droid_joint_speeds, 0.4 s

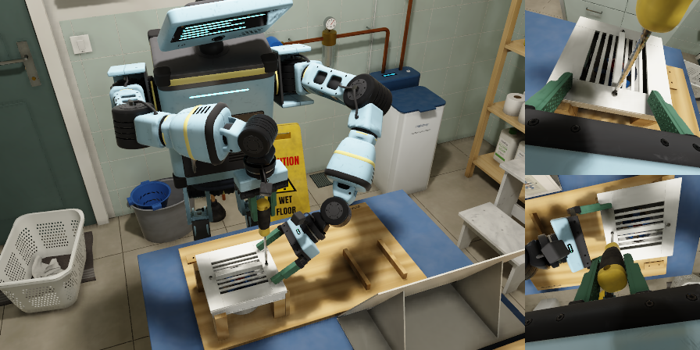R joints 116 1 -93 61 -76 94 52, 519 24 287, 0 2 -100, 14 -99 -2, 33. L joints 116 21 -144 83 -147 -34 58, 526 32 130, 6 -85 -52, -100 -7 0, 109. Torso joints 502. Base. Camera 1322 -148 988, -79 17 -59, 24 97 -3

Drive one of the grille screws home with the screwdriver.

[0.14, -0.03, -0.22, -0.02, 0.22, -0.12, 2.15, 1.00, 0.03, 0.01, 0.00, 0.02, 0.00, 0.01, 0.00, 0.00, -0.004, 0.000, 0.000, 0.000]
